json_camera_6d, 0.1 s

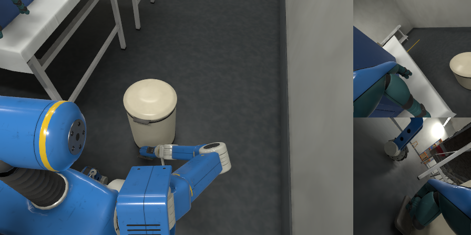R -169 206 1253, -21 33 92, -94 -33 -9, 0, tips 21 44 80, 18 45 124, 6 44 74. L -471 -275 661, -2 55 84, -24 81 -54, 96, tips 15 12 123, 21 -106 124, 4 -106 125. Base. Camera 1220, 3 -55 -84
{"right": {"position": [-0.169, 0.206, 1.253], "rotation": [-0.273, 0.884, -0.379, -0.939, -0.330, -0.095], "gripper": 0.000, "thumb": [0.021, 0.044, 0.080], "index": [0.018, 0.045, 0.124], "middle": [0.006, 0.044, 0.074]}, "left": {"position": [-0.471, -0.275, 0.661], "rotation": [0.971, 0.212, -0.111, -0.238, 0.810, -0.536], "gripper": 0.096, "thumb": [0.015, 0.012, 0.123], "index": [0.021, -0.106, 0.124], "middle": [0.004, -0.106, 0.125]}, "base": [0.000, 0.000, 0.000]}

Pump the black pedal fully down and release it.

{"right": {"position": [-0.168, 0.213, 1.262], "rotation": [-0.273, 0.884, -0.380, -0.941, -0.328, -0.087], "gripper": 0.000, "thumb": [0.021, 0.045, 0.080], "index": [0.017, 0.048, 0.125], "middle": [0.006, 0.043, 0.074]}, "left": {"position": [-0.470, -0.276, 0.662], "rotation": [0.971, 0.213, -0.110, -0.238, 0.809, -0.538], "gripper": 0.096, "thumb": [0.015, 0.012, 0.123], "index": [0.021, -0.106, 0.124], "middle": [0.004, -0.106, 0.125]}, "base": [0.000, 0.000, 0.000]}
